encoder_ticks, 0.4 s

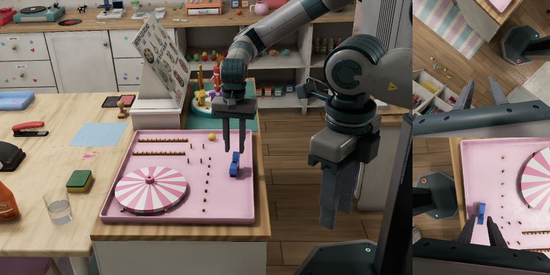R joints 47 34 -72 116 -125 97 6, 470 -132 859, 0 0 -100, 93 -37 0, 34. L joints 36 87 -31 129 91 -95 170, 397 474 1094, 0 0 -100, -78 -63 0, 42. Torso joints 824. Base. Camera 647 999 1570, -7 -86 -50, -99 11 -5
2587,2430,1226,3371,625,3156,2117,34,2458,3034,1694,3514,3081,963,3978,42,824,0,0,2048

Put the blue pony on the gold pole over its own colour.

2581,2429,1222,3362,617,3147,2112,34,2458,3033,1694,3514,3081,962,3978,42,824,0,0,2048
